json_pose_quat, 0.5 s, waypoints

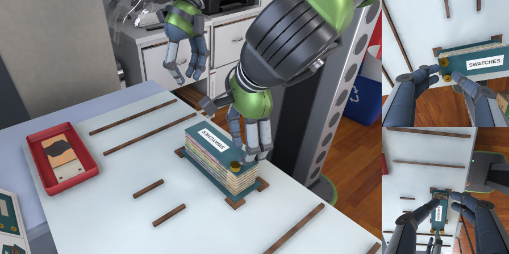R 443 15 185, 0 0 -100, -98 -18 0, 20, tips 0 -19 146, 12 18 146, -12 18 146. L 465 220 120, 0 1 -100, -28 -96 -1, 22, tips 0 20 145, 12 -19 147, -12 -19 146. Base. Camera 749 465 446, -46 -66 -60, -81 59 -3
{"right": {"position": [0.443, 0.015, 0.185], "rotation": [0.001, -0.768, 0.641, -0.001], "gripper": 0.020, "thumb": [0.000, -0.019, 0.146], "index": [0.012, 0.018, 0.146], "middle": [-0.012, 0.018, 0.146]}, "left": {"position": [0.465, 0.220, 0.120], "rotation": [0.007, -0.990, 0.143, -0.001], "gripper": 0.022, "thumb": [0.000, 0.020, 0.145], "index": [0.012, -0.019, 0.147], "middle": [-0.012, -0.019, 0.146]}, "base": [0.000, 0.000, 0.000]}

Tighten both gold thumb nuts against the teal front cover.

{"right": {"index": [0.012, 0.018, 0.147]}, "left": {"position": [0.456, 0.220, 0.120], "rotation": [0.007, -0.998, -0.056, 0.003]}}
